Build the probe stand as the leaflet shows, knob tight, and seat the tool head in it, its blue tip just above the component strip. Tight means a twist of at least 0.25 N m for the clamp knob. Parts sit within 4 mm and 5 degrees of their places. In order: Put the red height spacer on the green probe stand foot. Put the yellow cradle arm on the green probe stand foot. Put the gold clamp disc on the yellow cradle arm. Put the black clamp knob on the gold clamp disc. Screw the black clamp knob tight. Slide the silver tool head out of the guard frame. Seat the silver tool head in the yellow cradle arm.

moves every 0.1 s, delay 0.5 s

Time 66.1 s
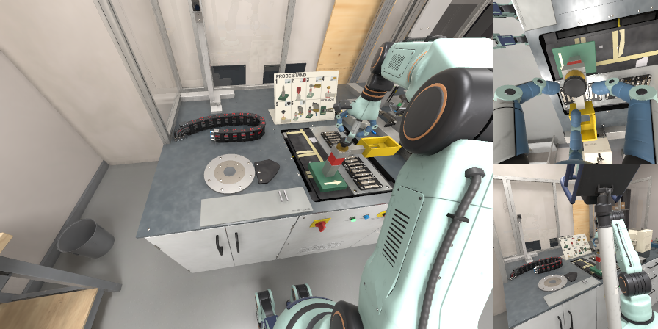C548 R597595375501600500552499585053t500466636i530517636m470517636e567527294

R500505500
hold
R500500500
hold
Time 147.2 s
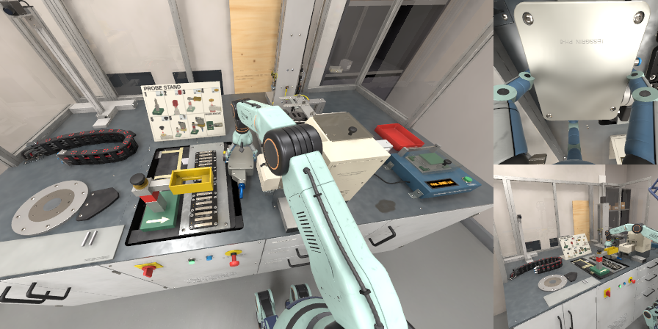C548 R496642401500600505415497552114t500432647i566545646m457520649e525561318

R462460500514499504500
R463458497514498505500
R465456494513498504500
R466455491513498504500
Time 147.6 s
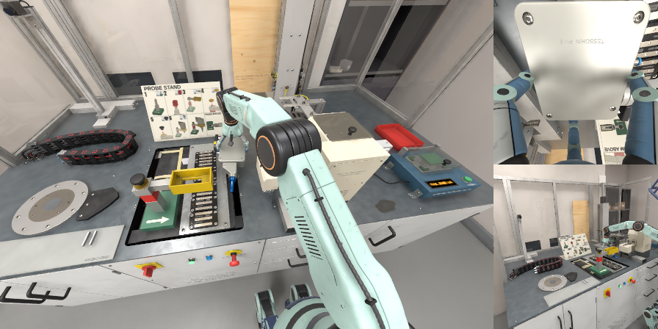C548 R484628404501597523414489551114t500432647i566545646m457520649e520555313

R469453488513498504500
R474453486513498503500
R481450484513499502500
R488448481512500501500
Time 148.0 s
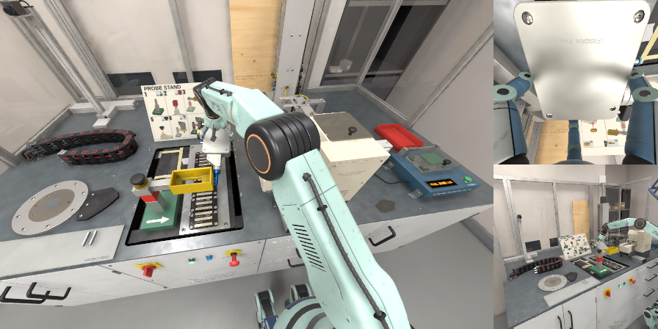C548 R467612406496589545414474544114t500432647i566544646m457519649e516547305

R499447479512502499500
R508449479513504497500
R515450478513505495500
R519452477513506494500
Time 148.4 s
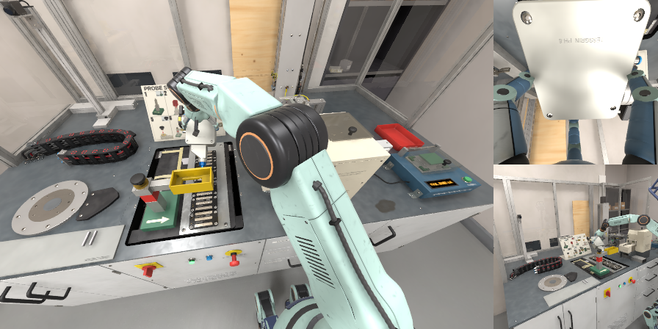C548 R454593402491577563414462535114t500432647i567544646m458520649e513539296

R521454473513507494500
R520457470514507495500
R516460466514506496500
R512463462515504497500
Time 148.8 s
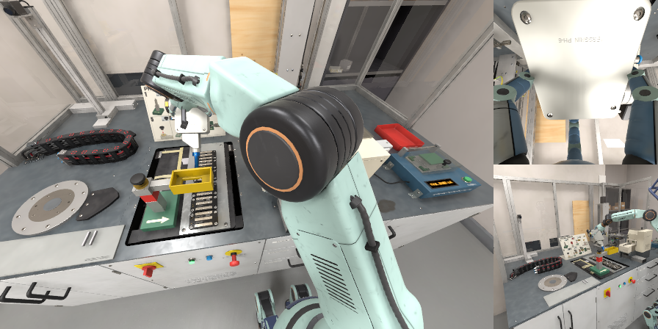C548 R452572395494563578414457528114t500432647i568543646m458520650e516529285

R506466456516501498500
R501471452515498500500
R496477449514496501500m509496500
R493483449514494502500
